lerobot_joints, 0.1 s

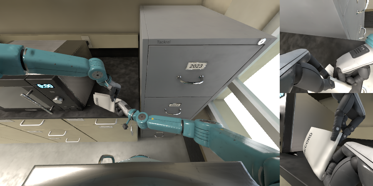R joints 41 12 -85 83 -45 -23 129, 417 163 908, 11 76 -64, 85 26 46, 0, tips 21 44 81, 20 41 121, 6 43 75. L joints 106 33 -122 103 86 -52 37, 442 150 994, -34 22 -92, -77 50 40, 0, tips 14 -39 125, 17 -51 126, 7 -45 63. Torso joints 398. Camera 116 -1 1449, 63 -1 -78, -2 -100 0
{"right_j1.pos": 40.5, "right_j2.pos": 11.7, "right_j3.pos": -85.5, "right_j4.pos": 82.5, "right_j5.pos": -45.4, "right_j6.pos": -22.5, "right_j7.pos": 128.7, "right_grip.pos": 0, "right_thumb_x.pos": 21.1, "right_thumb_y.pos": 44.2, "right_thumb_z.pos": 80.6, "right_index_x.pos": 20.0, "right_index_y.pos": 40.7, "right_index_z.pos": 121.2, "right_middle_x.pos": 6.1, "right_middle_y.pos": 43.4, "right_middle_z.pos": 74.6, "left_j1.pos": 105.7, "left_j2.pos": 33.5, "left_j3.pos": -122.2, "left_j4.pos": 102.7, "left_j5.pos": 86.0, "left_j6.pos": -52.1, "left_j7.pos": 37.3, "left_grip.pos": 0, "left_thumb_x.pos": 14.4, "left_thumb_y.pos": -39.5, "left_thumb_z.pos": 125.3, "left_index_x.pos": 16.8, "left_index_y.pos": -51.3, "left_index_z.pos": 125.6, "left_middle_x.pos": 6.6, "left_middle_y.pos": -45.0, "left_middle_z.pos": 62.5, "t1.pos": 398.5}

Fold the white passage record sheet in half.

{"right_j1.pos": 40.3, "right_j2.pos": 11.7, "right_j3.pos": -85.6, "right_j4.pos": 82.2, "right_j5.pos": -45.6, "right_j6.pos": -22.4, "right_j7.pos": 128.7, "right_grip.pos": 0, "right_thumb_x.pos": 21.4, "right_thumb_y.pos": 44.5, "right_thumb_z.pos": 80.9, "right_index_x.pos": 20.0, "right_index_y.pos": 32.7, "right_index_z.pos": 117.2, "right_middle_x.pos": 6.0, "right_middle_y.pos": 43.8, "right_middle_z.pos": 74.7, "left_j1.pos": 105.7, "left_j2.pos": 33.4, "left_j3.pos": -122.2, "left_j4.pos": 102.5, "left_j5.pos": 86.1, "left_j6.pos": -52.2, "left_j7.pos": 37.1, "left_grip.pos": 0, "left_thumb_x.pos": 18.7, "left_thumb_y.pos": -69.6, "left_thumb_z.pos": 111.7, "left_index_x.pos": 22.0, "left_index_y.pos": -23.9, "left_index_z.pos": 112.1, "left_middle_x.pos": 6.6, "left_middle_y.pos": -44.4, "left_middle_z.pos": 62.7, "t1.pos": 398.3}
